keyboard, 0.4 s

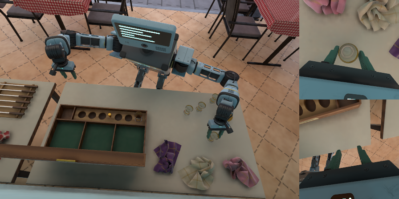R -454 819 625, 0 100 0, -100 0 5, 50. L 463 945 294, 1 91 -42, -100 0 -3, 61. Base. Camera 1022, 5 86 50, 100 -6 0

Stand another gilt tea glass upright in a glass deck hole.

L> x4
